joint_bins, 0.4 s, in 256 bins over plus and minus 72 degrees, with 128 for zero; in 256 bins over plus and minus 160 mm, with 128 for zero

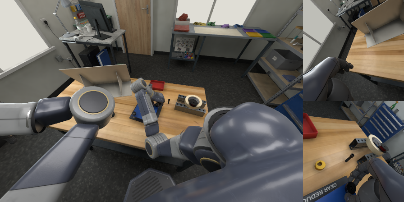R joints -24 35 31 82 -58 -110 81, 477 -299 865, 0 0 -100, -24 -97 0, 23, tips 15 25 124, 24 63 126, 6 63 126, -10 40 66, -22 39 59. L joints -38 96 64 110 -69 -99 -66, 467 275 1120, 0 0 -100, -100 -1 0, 96, tips 15 12 123, 21 -106 124, 4 -106 125, -13 -107 122, -28 -104 102. Torso joints 580. Base. Head -30 50. Camera 101 -39 1438, 56 -32 -76, -50 -87 0

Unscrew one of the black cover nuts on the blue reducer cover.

128 107 123 156 153 151 79 15 129 134 127 128 125 127 128 125 126 128 128 125 129 128 126 128 128 128 128 128 128 128 255 128 128 128 128 128 128 128 128 128 128 128 128 128 128 128 128 128 128 128 128 128
